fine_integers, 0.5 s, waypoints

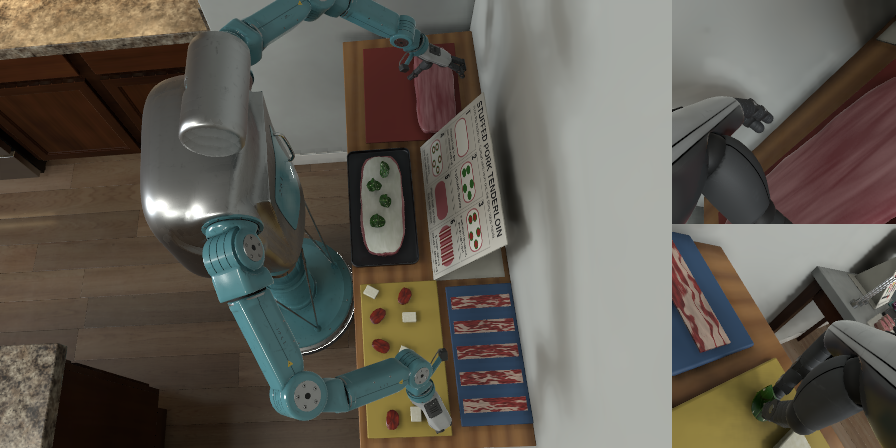R 407 -555 888, 0 0 -100, 34 -94 0, 0, tips 14 35 125, 17 50 125, 7 44 73. L 579 408 931, 0 0 -100, -99 10 0, 96, tips 15 32 111, 21 -125 112, 4 -125 113. Base. Camera 288 -636 2367, -4 39 -92, 99 -11 -9
40698,-55516,88795,30943,5366,16,0,1441,3486,12457,1696,5039,12511,662,4373,7327,57852,40775,93051,21060,-23282,-27,9600,1517,3158,11120,2130,-12482,11197,395,-12481,11294,0,0,0

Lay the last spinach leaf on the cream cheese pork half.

40677,-55426,91768,30939,5347,21,0,1637,4588,12096,1877,3957,12118,663,4375,6804,57841,40797,93083,21061,-23281,-20,9600,1448,3239,11048,2125,-12478,11202,399,-12484,11287,-15,-20,0
